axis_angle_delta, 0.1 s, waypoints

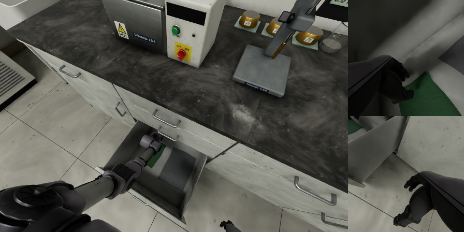R 133 -269 386, -43 0 -90, 90 -1 -43, 78, tips 15 0 125, 25 93 126, 5 93 125, -11 40 66, -27 38 59. L 423 280 155, -14 0 -99, -99 0 14, 32, tips 15 -23 124, 23 -70 125, 5 -70 125, -11 -40 66, -27 -38 59. Base. Head 29 63. Camera 217 30 1193, 40 22 -89, 48 -88 0

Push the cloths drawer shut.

right position: -0.2 0.0 0.0; rotation: -0.07 1.00 0.06 0.1; gripper: 7.8; thumb: 0.0 0.0 0.0; index: 0.0 0.1 0.0; middle: 0.0 0.0 0.0; ring: 0.0 0.0 0.0; little: 0.0 0.0 0.0
left position: -1.2 0.0 1.7; rotation: 0.07 0.98 -0.20 0.1; gripper: 3.2; thumb: 0.0 0.0 0.0; index: 0.0 0.0 0.0; middle: 0.0 0.0 0.0; ring: 0.0 -0.1 0.0; little: 0.0 0.0 0.0
base: 0.0 0.0 0.0
